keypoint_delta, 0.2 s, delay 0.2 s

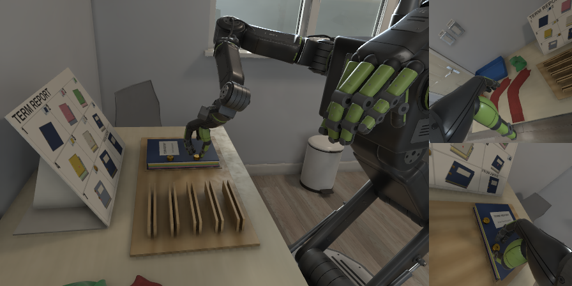R -26 410 798, 0 100 0, -78 0 62, 21, tips 16 31 123, 25 65 124, 6 70 126, -9 40 60, -21 39 55. L 198 124 347, 0 100 0, 92 0 39, 96, tips 15 12 123, 21 -106 124, 4 -106 125, -13 -107 122, -28 -104 102. Base. Camera 466, 3 43 90, 100 -6 0

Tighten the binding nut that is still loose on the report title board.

R499507500508501502495501499t499496501i499502501m500498500r499500505l500500502 L499500500 B500500500
